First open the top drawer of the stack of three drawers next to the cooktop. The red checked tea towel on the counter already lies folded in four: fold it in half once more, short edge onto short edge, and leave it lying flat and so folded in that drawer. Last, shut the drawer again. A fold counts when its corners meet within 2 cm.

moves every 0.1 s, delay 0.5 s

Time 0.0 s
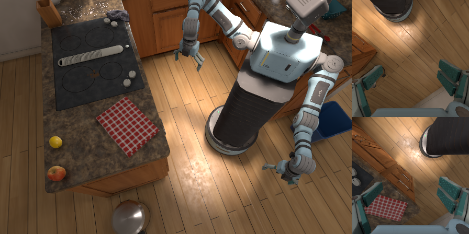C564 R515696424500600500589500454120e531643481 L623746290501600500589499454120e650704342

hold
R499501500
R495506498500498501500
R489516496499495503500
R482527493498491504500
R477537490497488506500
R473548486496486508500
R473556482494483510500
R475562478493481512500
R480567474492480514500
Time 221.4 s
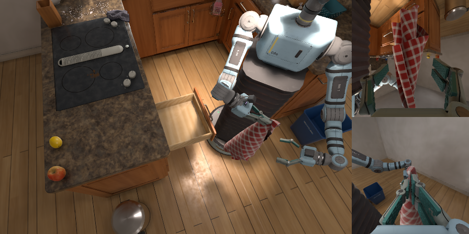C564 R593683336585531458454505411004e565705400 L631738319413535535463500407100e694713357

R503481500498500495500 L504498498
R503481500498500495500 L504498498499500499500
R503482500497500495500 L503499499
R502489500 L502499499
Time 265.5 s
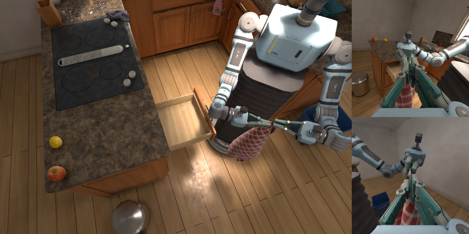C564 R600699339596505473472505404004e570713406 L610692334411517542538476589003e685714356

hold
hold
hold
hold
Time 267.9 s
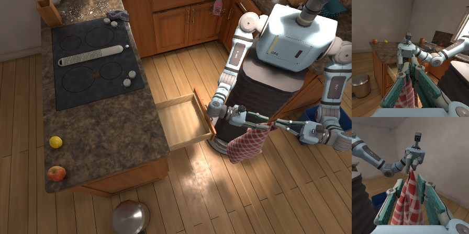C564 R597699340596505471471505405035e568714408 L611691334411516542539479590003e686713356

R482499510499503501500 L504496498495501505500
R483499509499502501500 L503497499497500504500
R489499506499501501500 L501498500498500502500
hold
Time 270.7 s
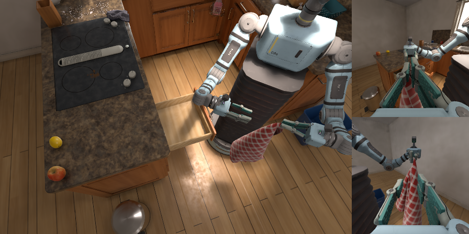C564 R580698349592508463463500407035e555715419 L615687331410509543543500590003e690711354

hold
hold
hold
hold
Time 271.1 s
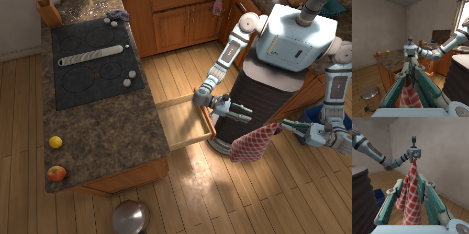C564 R580698349592508463463500407035e554715419 L615687331410509543543500590003e690711354

hold
hold
hold
hold
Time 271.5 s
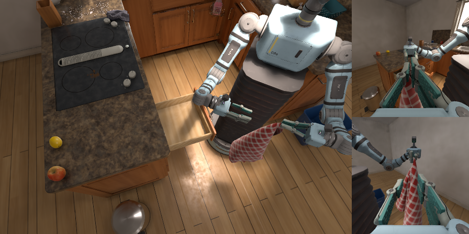C564 R580698349592508463463500407035e554715419 L615687331410509543543500590003e690711354

hold
hold
hold
hold
hold
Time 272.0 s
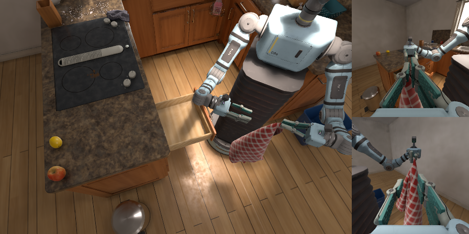C564 R580698349592508463463500407035e554715419 L615687331410509543543500590003e690711354

hold
hold
hold
hold
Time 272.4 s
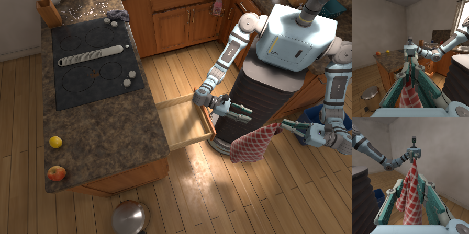C564 R580698349592508463463500407035e554715419 L615687331410509543543500590003e690711354

R500501501500501500525 L500492497500499501500
R500501502500503500500 L499485494500498501500
R499501503500504500500 L499483493500497501500
R499502503500504500500 L498483493500497501500
R499502503500504499500 L499482493501497501500
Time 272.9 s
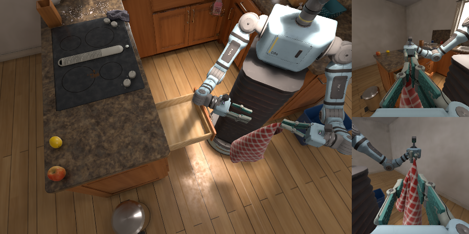C564 R580698349592508463463500407035e554715419 L615687331410509543543500590003e690711354

R499502503500505499500 L499481492501497501500
R499503504500506500500 L499482492500497502500
R500504504500506500500 L498483492500497502500
R499503504500506500500 L498482493500497501500
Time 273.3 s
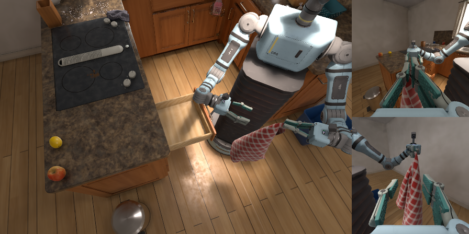C564 R580699350591509459459500409060e555716421 L614682328409508540540500592003e690709352

R499503505500506500500 L498482493500497501500
R499503505500505500500 L498483493500497501500
R499503504500505499500 L499484493500497501500
R499503503500505499500 L499484493500496501500
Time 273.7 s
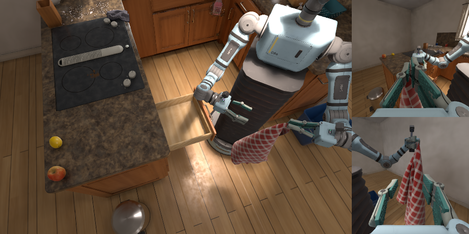C564 R580700351587509452451500413060e555719427 L614674325407507537537500593003e689706349

R500503503499506500500 L499483492500496502500
R500503503499506500500 L498483493500497502500
R499503504500505500500 L498483494501497501500
R499503504500505500500 L498483493501497501500
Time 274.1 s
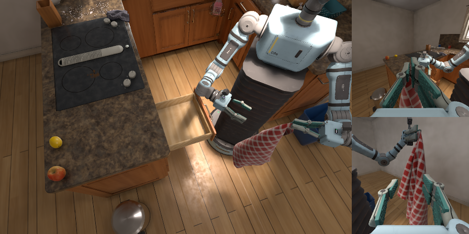C564 R579701353582509444444500417060e555721433 L613667322406506533533501594003e688702346

R499503504500506500500 L499482492500497501500
R499503504500506499500 L499482492500496501500
R499503504500505499500 L499482493500496501500
R499503503500506500500 L499481492500497502500
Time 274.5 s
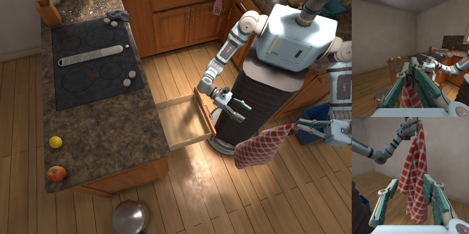C564 R579702354577508437437500422060e556723439 L613660319404505529529501596003e687699343

R499503503500506500500 L499483492500497501500
R499503504500506500500 L499483493500496501500
R500503504500505500500 L499482494500496501500
R499502504499505500500 L499482493501497502500
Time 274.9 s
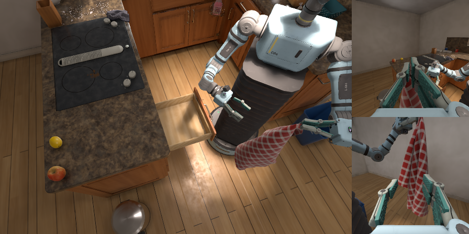C564 R579704355572508431430501428060e557725445 L612652315403504525525500597003e685695340

R499502504499505500500 L499483492501497502500
R499502503500504500500 L498483493500497501500
R500502502500504500500 L498483493500496501500
R500502502500503499500 L498483493500496501500
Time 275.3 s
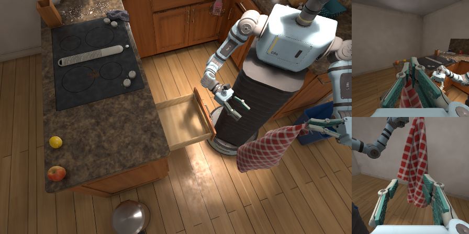C564 R578705357564509424424500435060e559726452 L612644312402503520520501598003e683689337

R500502501500503499500 L499484494500497501500
L500490496
R500500501
hold
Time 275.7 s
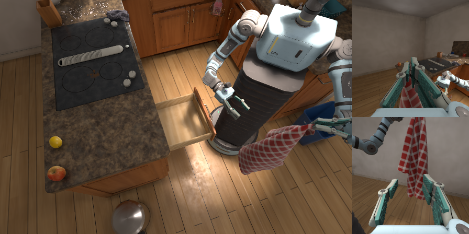C564 R578706358560509420420500440060e559726456 L611638309401501517517500599003e681685335

hold
hold
hold
hold
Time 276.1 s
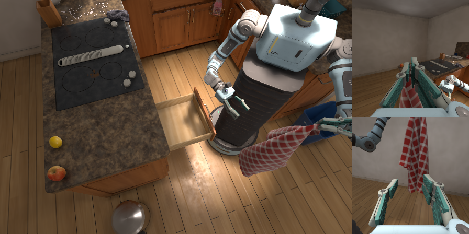C564 R578707358557508418418501443060e561726458 L611632307401500514514500599003e679680334

hold
hold
hold
hold
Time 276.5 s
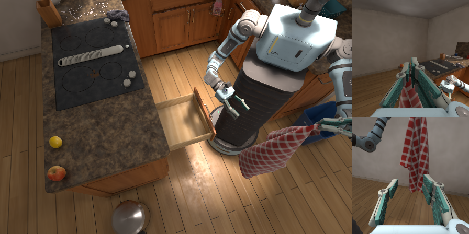C564 R578707359557508418418501443060e561726458 L611632306401500514514500599003e679681334

hold
hold
hold
hold
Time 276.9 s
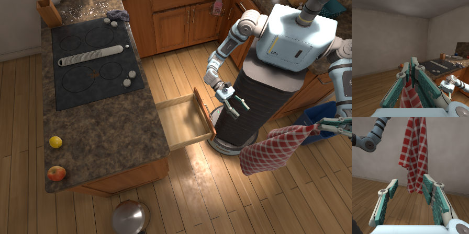C564 R578707359557508418418501443060e561726458 L611632307401500514514500599003e679681334

hold
hold
hold
hold
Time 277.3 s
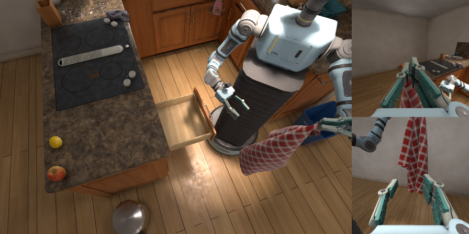C564 R578707359557508418418501443060e561726458 L611632307401500514514500599003e679681334

hold
hold
hold
hold
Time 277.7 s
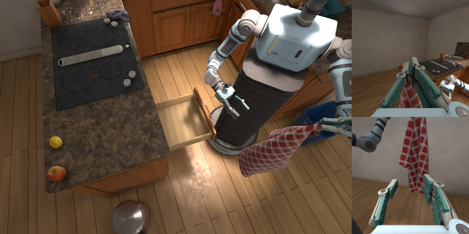C564 R578707359557508418418501443060e561726458 L611632307401500514514500599003e679681334

hold
hold
hold
hold
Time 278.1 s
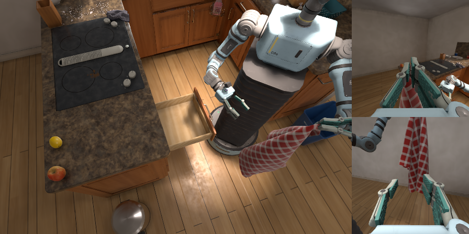C564 R578707359557508418418501443060e561726458 L611632307401500514514500599003e679681334

hold
hold
hold
hold
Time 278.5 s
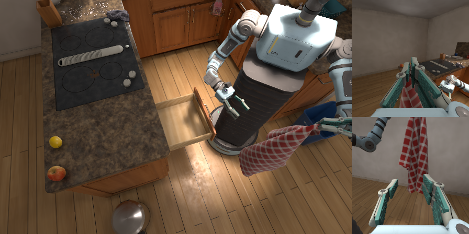C564 R578707359557508418418501443060e561726458 L611632307401500514514500599003e679681334

hold
hold
hold
hold
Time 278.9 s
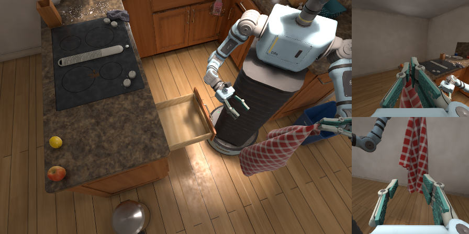C564 R578707359557508418418501443060e561726458 L611632307401500514514500599003e679681334

hold
hold
hold
hold
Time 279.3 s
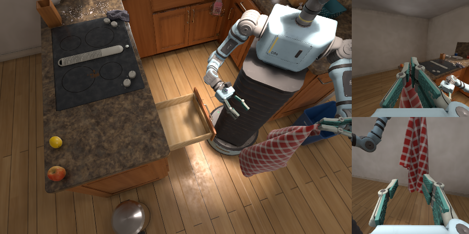C564 R578707359557508418418501443060e561726458 L611632307401500514514500599003e679681334

hold
hold
hold
hold
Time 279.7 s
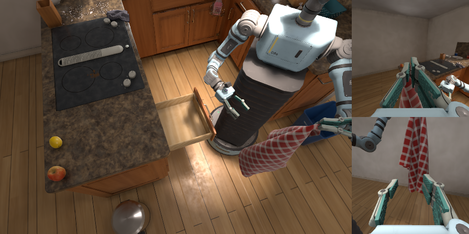C564 R578707359557508418418501443060e561726458 L611632307401500514514500599003e679681334

hold
hold
hold
R498500498497500506530 L497500498500497500500
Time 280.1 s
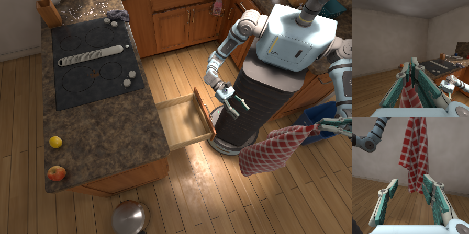C564 R578707359557508418418501443060e561726458 L611632307401500514514500599003e679681334

R496501497495500512500 L493500496500495500500
R494502496494500516500 L491500495500495500500
R493502496493500517500 L492500495500495501500
R493502496493500518500 L492499495500495500500
R494502496493500518500 L493499495500495500500
R494501496493500517500 L493499495500495500500
